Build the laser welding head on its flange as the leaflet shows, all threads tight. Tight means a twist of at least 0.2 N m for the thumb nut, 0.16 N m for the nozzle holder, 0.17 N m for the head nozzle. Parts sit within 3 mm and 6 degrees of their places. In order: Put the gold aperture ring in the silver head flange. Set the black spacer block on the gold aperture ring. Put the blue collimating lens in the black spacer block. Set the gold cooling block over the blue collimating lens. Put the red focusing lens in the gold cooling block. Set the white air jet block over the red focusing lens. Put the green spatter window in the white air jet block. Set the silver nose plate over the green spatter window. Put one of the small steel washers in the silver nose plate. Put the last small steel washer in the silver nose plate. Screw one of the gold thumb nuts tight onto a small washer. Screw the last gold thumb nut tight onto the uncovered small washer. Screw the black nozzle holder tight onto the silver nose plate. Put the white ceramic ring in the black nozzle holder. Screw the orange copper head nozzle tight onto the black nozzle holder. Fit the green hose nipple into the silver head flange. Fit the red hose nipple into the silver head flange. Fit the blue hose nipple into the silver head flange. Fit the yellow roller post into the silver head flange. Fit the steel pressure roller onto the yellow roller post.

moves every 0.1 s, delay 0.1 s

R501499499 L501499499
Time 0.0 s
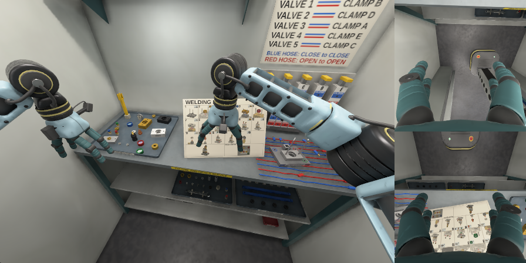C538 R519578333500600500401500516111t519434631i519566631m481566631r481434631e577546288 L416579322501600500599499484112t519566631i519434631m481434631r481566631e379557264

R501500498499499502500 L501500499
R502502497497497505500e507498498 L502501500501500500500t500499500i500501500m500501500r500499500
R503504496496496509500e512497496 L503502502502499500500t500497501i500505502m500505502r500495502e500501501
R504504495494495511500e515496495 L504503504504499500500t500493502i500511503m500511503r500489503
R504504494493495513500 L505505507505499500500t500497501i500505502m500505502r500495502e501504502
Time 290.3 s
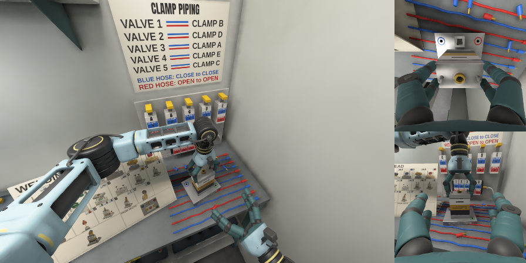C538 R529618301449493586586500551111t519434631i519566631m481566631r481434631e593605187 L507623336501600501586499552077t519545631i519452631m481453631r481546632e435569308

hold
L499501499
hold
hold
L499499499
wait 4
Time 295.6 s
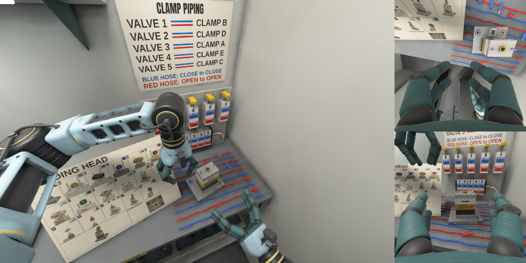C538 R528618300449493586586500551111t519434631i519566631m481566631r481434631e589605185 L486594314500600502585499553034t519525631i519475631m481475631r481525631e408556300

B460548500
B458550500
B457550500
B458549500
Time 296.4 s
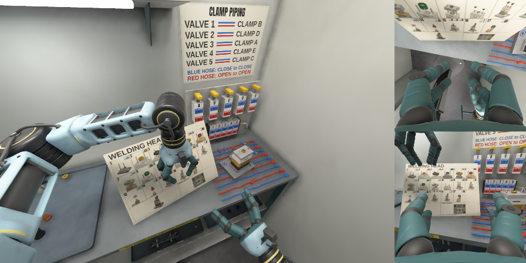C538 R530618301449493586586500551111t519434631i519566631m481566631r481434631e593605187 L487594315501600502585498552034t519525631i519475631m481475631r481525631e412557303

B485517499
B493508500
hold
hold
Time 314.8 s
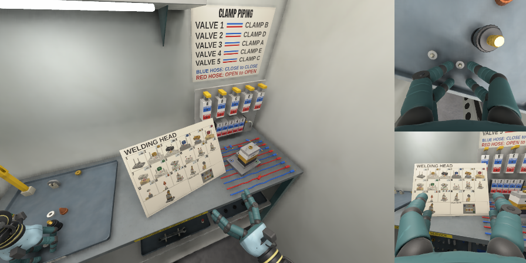C538 R529619301449493586586500551111t519434631i519566631m481566631r481434631e594606188 L370653279500600501576499566019t519518630i519483631m481483630r481516631e379551220

Lt500501501i500499501m500498501r500501501
L501501499t500498500i500504499m500504499r500496499
L501500499t500501501i500498501m500498501r500503501
hold
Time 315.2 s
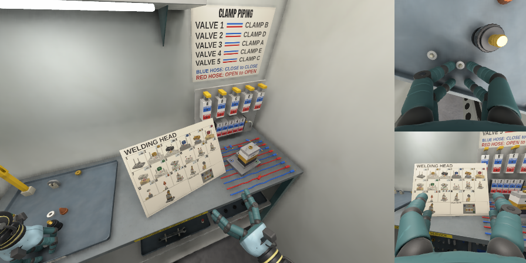C538 R529619301449493586586500551111t519434631i519566631m481566631r481434631e594606188 L370654279500600501575499566016t519517631i519485630m481484630r481515630e379551220

hold
Lt500495500i500504500m500504500r500496500
Lm500505500
Lt500495500
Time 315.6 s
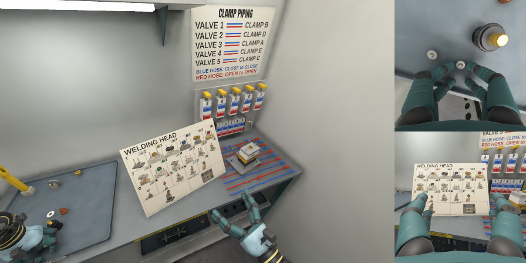C538 R529619301449493586586500551111t519434631i519566631m481566631r481434631e594606188 L370654279500600501576499566013t519514631i519486631m481486631r481514631e379551220

Lt500499500i500499500m500505500r500495500
Lm500505500r500496500
Lm500505500r500496500
Lm500505500r500496500
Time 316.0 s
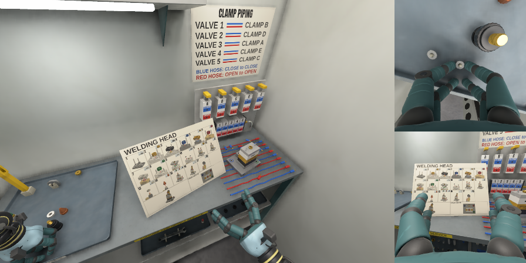C538 R529619301449493586586500551111t519434631i519566631m481566631r481434631e594606188 L370654279500600501576499566014t519514631i519484631m481492631r481509631e379551220

Lm500505500r500496500
Lr500496500
Lt500497499i500504499m500503499r500497499
Lt500496499i500505499m500504498r500496498
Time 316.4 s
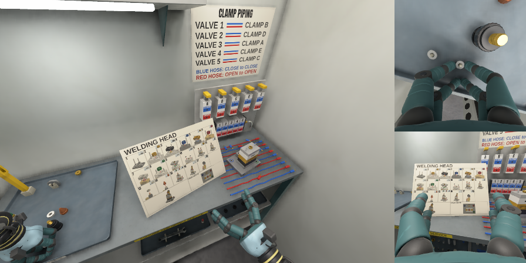C538 R529619301449493586586500551111t519434631i519566631m481566631r481434631e594606188 L370654279500600501576499566013t519514631i519485631m481494632r481507631e379551220

Lt500495498i500506498m500505497
Lt500496499r500496498
hold
hold
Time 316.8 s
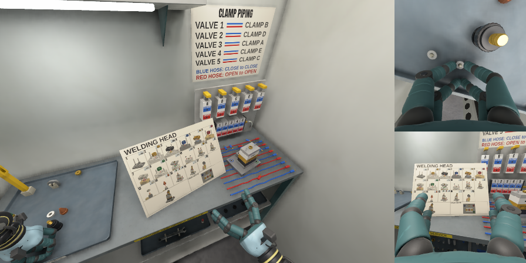C538 R529619301449493586586500551111t519434631i519566631m481566631r481434631e594606188 L370654279500600501576499566011t519513631i519486631m481494631r481507631e379551220

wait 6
L501499500
L501498500
hold
L501497500
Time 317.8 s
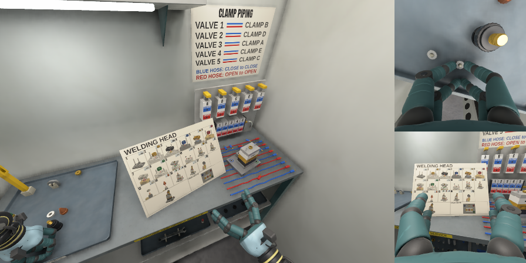C538 R529619301449493586586500551111t519434631i519566631m481566631r481434631e594606188 L371654279500600501576499566011t519513631i519486631m481494631r481507631e379551220

L501496500
L501495500
L501494500
L501493500
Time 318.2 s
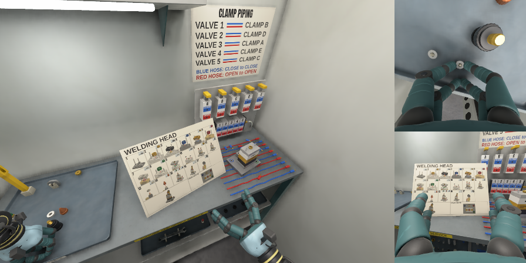C538 R529619301449493586586500551111t519434631i519566631m481566631r481434631e594606188 L371653279500600501576499566011t519513631i519486631m481494631r481507631e379551219

L502492500
L502492500
L502493499
L501493499
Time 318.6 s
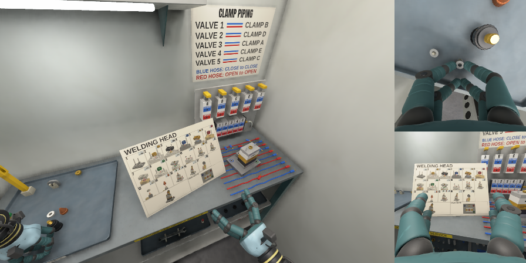C538 R529619301449493586586500551111t519434631i519566631m481566631r481434631e594606188 L371650279500600501576499566011t519513631i519486631m481494631r481507631e380550218

L500494499
hold
hold
hold
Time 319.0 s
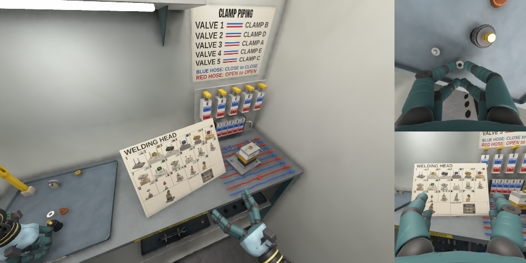C538 R529619301449493586586500551111t519434631i519566631m481566631r481434631e594606188 L371649279500600501576499566011t519513631i519486631m481494631r481507631e380549217

hold
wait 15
Re501507499 L501494500e503505494
L501487500
L501478500
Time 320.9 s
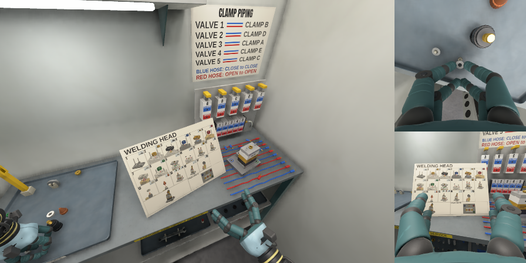C538 R529618301449493586586500551111t519434631i519566631m481566631r481434631e594605188 L371646279500600501575499566011t519513631i519486631m481494631r481507631e381549216

L502471500
L507464504500499500500
L515459508500497500500e506494490
L524457512500495500500
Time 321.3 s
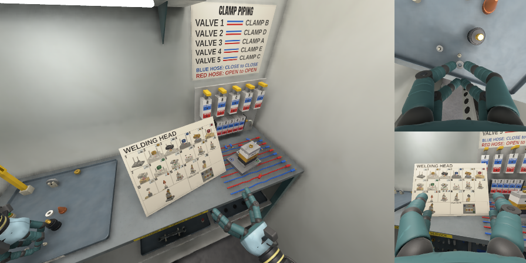C538 R529617301449493586586500551111t519434631i519566631m481566631r481434631e594605188 L372635280500600502575499566011t519513631i519486631m481494631r481507631e383546212

L532458515499493500500
L538459517499492499500
L541460518499492499500
L543462518500492499500e495502509
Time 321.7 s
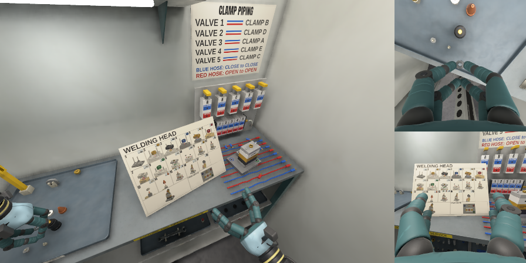C538 R529617301449493586586500551111t519434631i519566631m481566631r481434631e594605188 L384621286500600501569499573011t519513631i519486631m481494631r481507631e383544212

L545464517500493500500
L547468519500494500500
L549471519500495499500
L551474520500495499500t500498499
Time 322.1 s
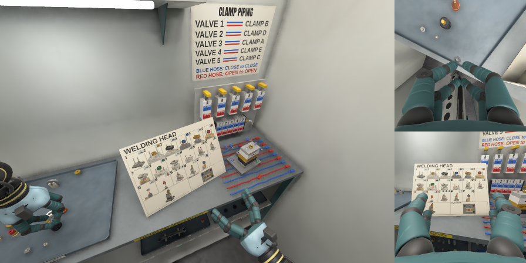C538 R529618301449493586586500551111t519434631i519566631m481566631r481434631e594605188 L396613291500600501564499577005t519510630i519489629m481494631r481507631e380546217

L553476519500496499500m500505498r500495498e488510537
L491504496500501500500t500497501i500501502m500502500r500497500
L475512490t500498501
Lt500497501i500501502m500502500
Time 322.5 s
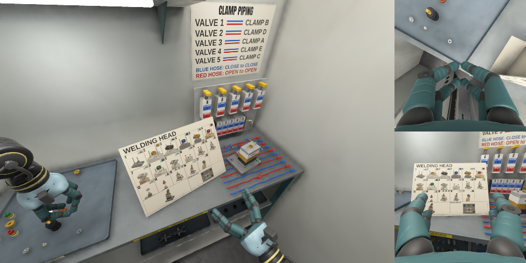C538 R529617301449493586586500551111t519434631i519566631m481566631r481434631e594605188 L399610292500600501564499577001t519508631i519491631m481494631r481507632e379546219

Lt500496501i500504501
Lt500497500i500505500
Lt500499500i500503500m500501500r500498500
Lt500511503i500492503m500490503r500509503
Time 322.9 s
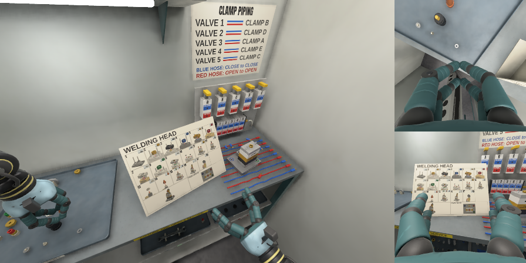C538 R529617301449493586586500551111t519434631i519566631m481566631r481434631e594605188 L398611291500600501564499577000t519506632i519492632m481493632r481507632e380545218

Lt500525505i500470505m500470505r500530505
Lt500547502i500459503m500452502r500548502
Lt500545498i500456499m500455498r500546498
Li500465495m500465495r500535495
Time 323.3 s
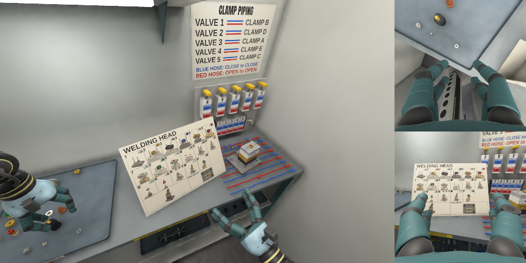C538 R529617301449493586586500551111t519434631i519566631m481566631r481434631e594605188 L398611291500600501564499577075t519548636i519457637m481454636r481546636e380545218

Lt500518496i500477495m500480495r500520495
Lt500509497i500488496
hold
L501500499t500501499i500499499m500500499r500500499
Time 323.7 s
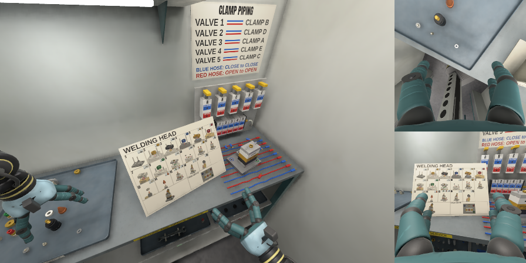C538 R529617301449493586586500551111t519434631i519566631m481566631r481434631e594605188 L398611291500600501564499577112t519566631i519435632m481435632r481565632e380545218

L501503499500499500500t500496501i500506502m500507502r500493502
L500507499t500495500i500504500m500504500r500496500
L499512499500498500500m500503499r500497499
L498518499500497500500t500490499i500508498m500508498r500492498
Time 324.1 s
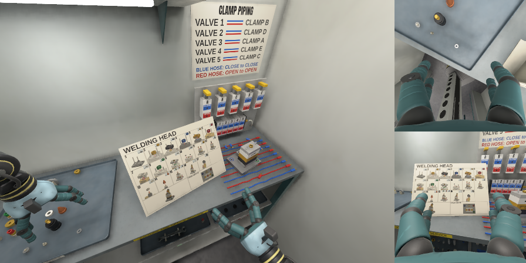C538 R529617301449493586586500551111t519434631i519566631m481566631r481434631e594605188 L397613291500600501563499577106t519561632i519439632m481439632r481561632e380545218

L497523499500496500500t500489500i500509499m500510499r500490499
L497528498500495500500t500489500i500510500m500511500r500489500
L496531498500494501500t500489497i500511500m500512499r500488499
L496533497500494501500t500489492i500511495m500512493r500488493
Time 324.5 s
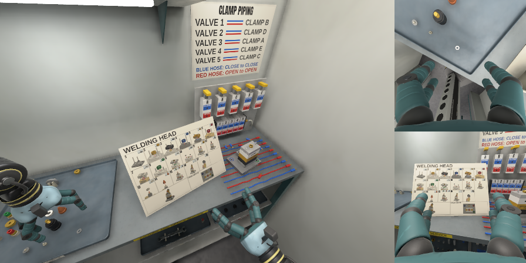C538 R529617301449493586586500551111t519434631i519566631m481566631r481434631e594605188 L396622291500600501559499581078t519545630i519452631m481453631r481547631e380544220

L495533497500494501500t500486486i500511491m500512488r500488488e497503507
L495533497501494500500t500485484i500515485m500517483r500484483
L496533497501495500500t500487487i500515484m500514485r500486485
L497533497501496500500t500491491i500512487m500511489r500489489
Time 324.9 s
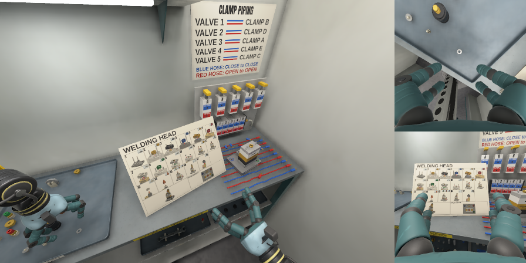C538 R529616301449493586586500551111t519434631i519566631m481566631r481434631e594605188 L395631290500600501554499584046t519529614i519467619m481469616r481531616e379545222

L498533497t500492495i500509491m500508493r500491493
L500532498t500498498i500508495m500507496r500493496
L500528499t500497499i500502497m500502498r500498498
L501523500i500502498m500503499r500497499
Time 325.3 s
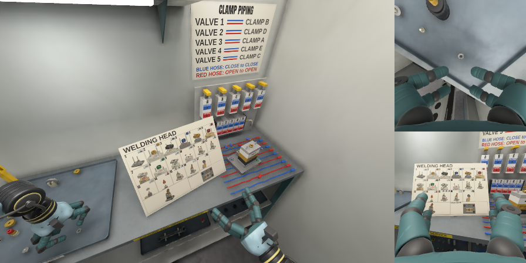C538 R529616301449493586586500551111t519434631i519566631m481566631r481434631e594605188 L394641290500600501552499585031t519523609i519476610m481477609r481523609e377546227

L501517500t500499499i500502498m500501499r500499499
L501512500t500498499i500505498m500504498r500496498
L501507500t500499500i500501500m500501500r500499500
Lt500498499i500502499m500503499r500497499
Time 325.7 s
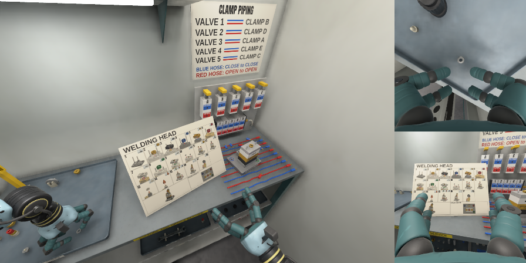C538 R529616301449493586586500551111t519434631i519566631m481566631r481434631e594605188 L394646290500600502552499585026t519521609i519479608m481479608r481520608e377547230

Lt500500501i500500501m500499501r500501501
hold
Lm500499501
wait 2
L500500500
L501502500
L501503500499499500500
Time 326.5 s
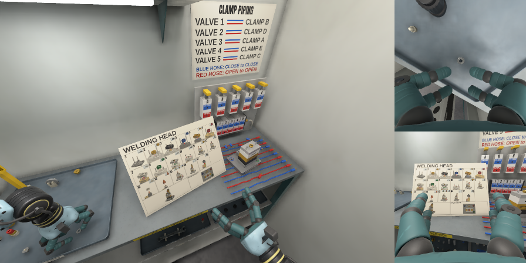C538 R529616301449493586586500551111t519434631i519566631m481566631r481434631e594605188 L394647290500600502552499585026t519521609i519479609m481479609r481521609e377547230

L501504499
L501505499
L501506499
L501506499
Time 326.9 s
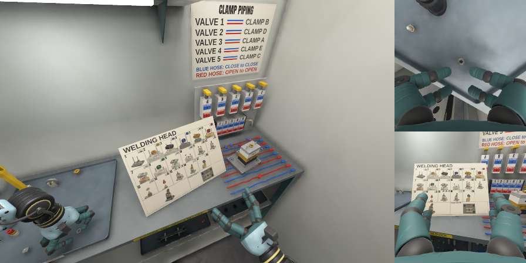C538 R529616301449493586586500551111t519434631i519566631m481566631r481434631e594605188 L394648290500600501551500586026t519521609i519479609m481479609r481521609e376548231

L501506499500500499500
L501506499
L501507499
L502507500
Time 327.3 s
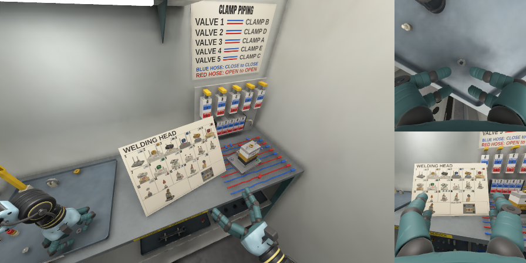C538 R529616301449493586586500551111t519434631i519566631m481566631r481434631e594605188 L394650290500600501551499586026t519521609i519479609m481479609r481521609e376548233

L502507500499500500500
L502506500
L501505500
L501505500
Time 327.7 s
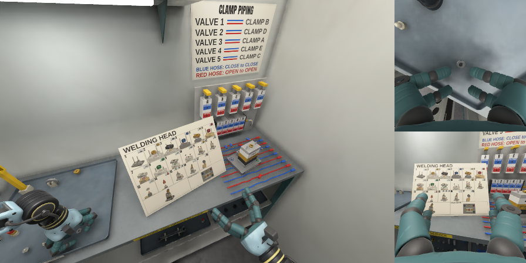C538 R529616301449493586586500551111t519434631i519566631m481566631r481434631e594605188 L394653290501600500551500586026t519521609i519479609m481479609r481521609e376549234

L501506499
L501506499
L500506499
hold
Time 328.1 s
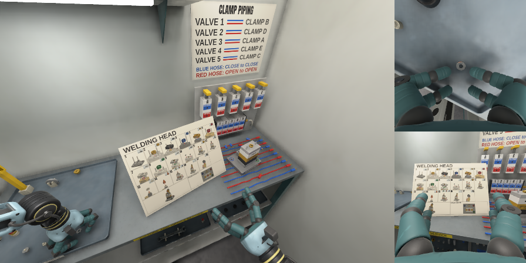C538 R529616301449493586586500551111t519434631i519566631m481566631r481434631e594605188 L394655290501600500551500586026t519521609i519479609m481479609r481521609e376550236

L501503500
hold
L501501500
L501501500
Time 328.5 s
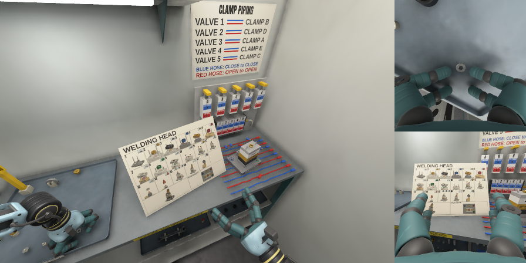C538 R529616301449493586586500551111t519434631i519566631m481566631r481434631e594605188 L394656290501600500551500586026t519521609i519479609m481479609r481521609e376550236

hold
L501501500
L501501500
L500502499
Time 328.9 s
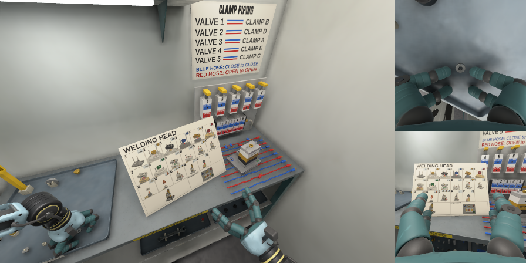C538 R529616301449493586586500551111t519434631i519566631m481566631r481434631e594605188 L395656290501600500551500586026t519521609i519479609m481479609r481521609e375550237

hold
L500501499
L501501499
L501502500
L500502500
L500499500
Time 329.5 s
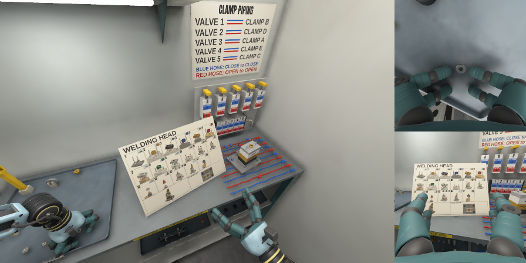C538 R529616301449493586586500551111t519434631i519566631m481566631r481434631e594605188 L394657290500600500551500586026t519521609i519479609m481479609r481521609e375550237

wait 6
L501500499
hold
L501501499
hold
hold
Lt500495500i500505500m500505500r500495500
hold
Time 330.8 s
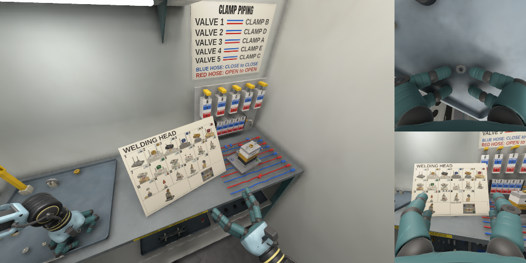C538 R529616301449493586586500551111t519434631i519566631m481566631r481434631e594605188 L394657290500600500551500586024t519520609i519480609m481480609r481521609e375550237

Lt500495500i500505500m500505500r500495500
Lt500495500i500505500m500505500r500495500
Lt500495500i500505500m500505500r500495500
Li500505500m500505500r500495500
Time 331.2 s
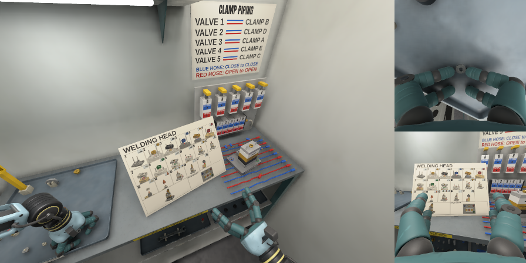C538 R529616301449493586586500551111t519434631i519566631m481566631r481434631e594605188 L394657290500600500552500586012t519514609i519485609m481485609r481515609e375550237

Lt500496501i500505500m500505500r500495500
L500500500t500501501i500500501m500505500r500495500
L500501500i500499500m500505500r500495500
Lt500501500m500505500r500495500
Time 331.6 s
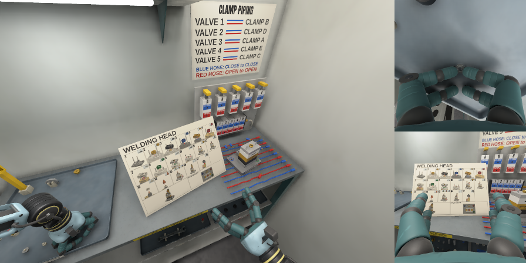C538 R529616301449493586586500551111t519434631i519566631m481566631r481434631e594605188 L394657290500600500551500586007t519511609i519488609m481491609r481509609e375550237

L500501500t500499500i500501500m500500499r500500499
L500500500t500498499i500504498m500502498r500499498
Lt500497499i500505498m500502497r500498497
Lm500503498
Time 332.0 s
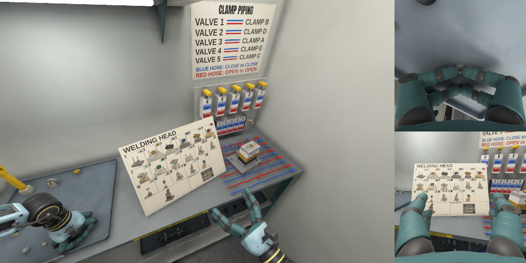C538 R529616301449493586586500551111t519434631i519566631m481566631r481434631e594605188 L394657290500600500551500586006t519511608i519489609m481493608r481507608e375550237

hold
L501501500
hold
hold
hold
L501500500
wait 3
L501501499
hold
hold
L500500500
hold
hold
L501499499
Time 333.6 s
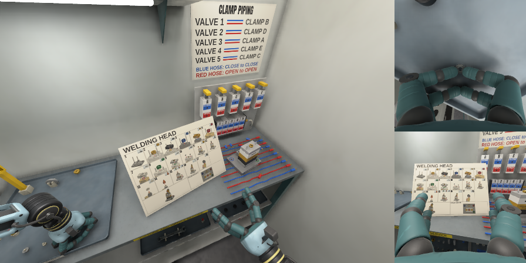C538 R529616301449493586586500551111t519434631i519566631m481566631r481434631e594605188 L394657290500600500551500586006t519511609i519489609m481494608r481507607e375550237

L501498499
L501496499
L500494500
L501492499
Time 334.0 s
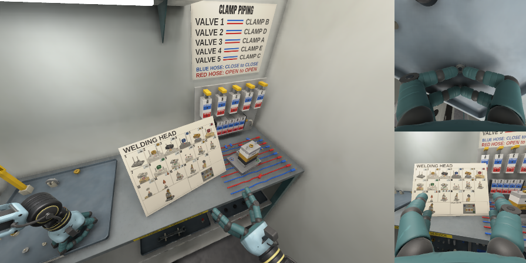C538 R529616301449493586586500551111t519434631i519566631m481566631r481434631e594605188 L394656290500600500551500586006t519511609i519489609m481494608r481507607e376550236

L501491499
L501490499
L501490500
L501490500
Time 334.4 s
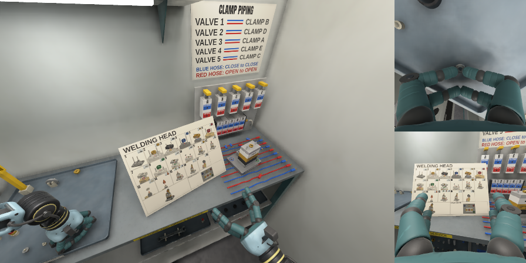C538 R529616301449493586586500551111t519434631i519566631m481566631r481434631e594605188 L394653290500600500551500586006t519511609i519489609m481494608r481507607e376549235

L501491500
hold
hold
hold
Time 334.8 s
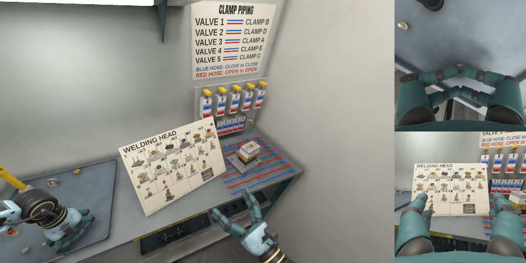C538 R529616301449493586586500551111t519434631i519566631m481566631r481434631e594605188 L394651290500600500551500586006t519511609i519489609m481494608r481507607e376548234

hold
L501498500
L501497500
L501495499
L502494499
L502492500
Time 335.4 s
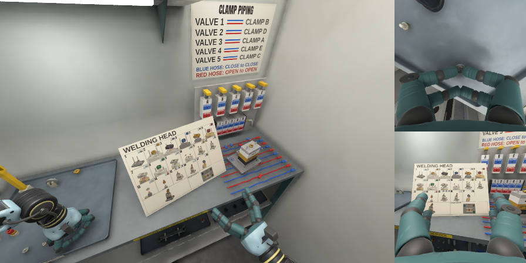C538 R529616301449493586586500551111t519434631i519566631m481566631r481434631e594605188 L395650290501600500551500586006t519511609i519489609m481494608r481507607e376548233

L503490501
L503489501
L503488501
L504488501
